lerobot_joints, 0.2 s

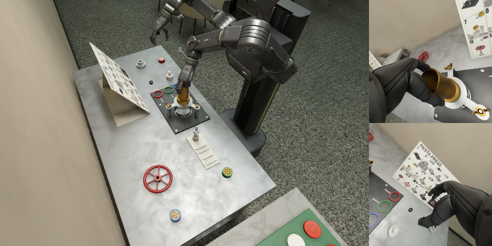R joints 147 76 -119 125 88 -80 49, 437 -299 292, 0 0 -100, 100 -1 0, 58, tips 12 4 105, 20 75 106, 5 75 106, -8 34 55, -18 33 50. L joints 137 1 -122 108 100 -74 127, 455 -14 204, 0 -2 -100, -83 -55 1, 72, tips 13 3 105, 20 -82 105, 6 -81 105, -8 -34 55, -18 -33 50. Torso joints 591. Base. Camera 816 653 916, -29 -53 -80, -88 48 0
{"right_j1.pos": 147.0, "right_j2.pos": 76.3, "right_j3.pos": -119.1, "right_j4.pos": 125.4, "right_j5.pos": 88.0, "right_j6.pos": -79.5, "right_j7.pos": 48.5, "right_grip.pos": 72, "right_thumb_x.pos": 12.0, "right_thumb_y.pos": 3.9, "right_thumb_z.pos": 104.5, "right_index_x.pos": 20.4, "right_index_y.pos": 74.9, "right_index_z.pos": 105.6, "right_middle_x.pos": 4.9, "right_middle_y.pos": 74.6, "right_middle_z.pos": 105.5, "right_ring_x.pos": -8.4, "right_ring_y.pos": 34.3, "right_ring_z.pos": 55.2, "right_little_x.pos": -18.0, "right_little_y.pos": 32.6, "right_little_z.pos": 49.8, "left_j1.pos": 136.9, "left_j2.pos": 1.4, "left_j3.pos": -121.8, "left_j4.pos": 107.6, "left_j5.pos": 99.5, "left_j6.pos": -74.3, "left_j7.pos": 127.2, "left_grip.pos": 89, "left_thumb_x.pos": 12.9, "left_thumb_y.pos": 2.7, "left_thumb_z.pos": 104.6, "left_index_x.pos": 20.1, "left_index_y.pos": -81.7, "left_index_z.pos": 105.5, "left_middle_x.pos": 5.7, "left_middle_y.pos": -81.2, "left_middle_z.pos": 104.9, "left_ring_x.pos": -8.1, "left_ring_y.pos": -33.8, "left_ring_z.pos": 55.1, "left_little_x.pos": -17.8, "left_little_y.pos": -32.7, "left_little_z.pos": 50.1, "t1.pos": 590.5, "forward.pos": 0.0, "left.pos": 0.0, "turn_left.pos": 0.0}

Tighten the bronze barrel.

{"right_j1.pos": 147.0, "right_j2.pos": 76.3, "right_j3.pos": -119.1, "right_j4.pos": 125.4, "right_j5.pos": 88.0, "right_j6.pos": -79.5, "right_j7.pos": 48.6, "right_grip.pos": 73, "right_thumb_x.pos": 12.1, "right_thumb_y.pos": 3.8, "right_thumb_z.pos": 104.5, "right_index_x.pos": 20.3, "right_index_y.pos": 74.5, "right_index_z.pos": 105.6, "right_middle_x.pos": 4.9, "right_middle_y.pos": 74.5, "right_middle_z.pos": 105.5, "right_ring_x.pos": -8.4, "right_ring_y.pos": 34.3, "right_ring_z.pos": 55.3, "right_little_x.pos": -17.9, "right_little_y.pos": 32.5, "right_little_z.pos": 49.7, "left_j1.pos": 137.1, "left_j2.pos": -5.8, "left_j3.pos": -124.4, "left_j4.pos": 98.0, "left_j5.pos": 112.7, "left_j6.pos": -82.0, "left_j7.pos": 138.3, "left_grip.pos": 89, "left_thumb_x.pos": 12.8, "left_thumb_y.pos": 2.7, "left_thumb_z.pos": 104.6, "left_index_x.pos": 20.0, "left_index_y.pos": -81.9, "left_index_z.pos": 105.4, "left_middle_x.pos": 5.7, "left_middle_y.pos": -81.3, "left_middle_z.pos": 104.8, "left_ring_x.pos": -8.1, "left_ring_y.pos": -33.8, "left_ring_z.pos": 55.1, "left_little_x.pos": -17.3, "left_little_y.pos": -32.6, "left_little_z.pos": 49.9, "t1.pos": 590.7, "forward.pos": 0.0, "left.pos": 0.1, "turn_left.pos": 0.0}
